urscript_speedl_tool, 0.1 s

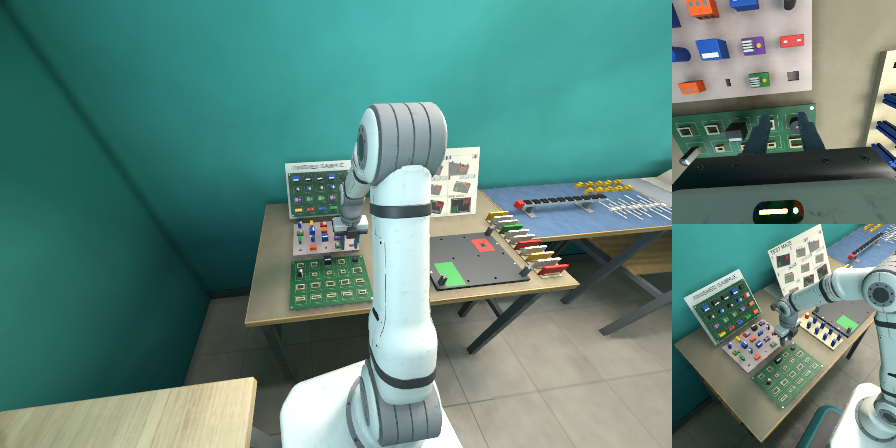R 48 598 554, 0 100 0, 99 0 11, 36. Camera 1470, 0 67 75, 100 0 0

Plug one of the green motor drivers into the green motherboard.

speedl(in_tool([0.160, -0.103, 0.034, 0.00, 0.00, 0.00]), a=5)
rq_move(171)
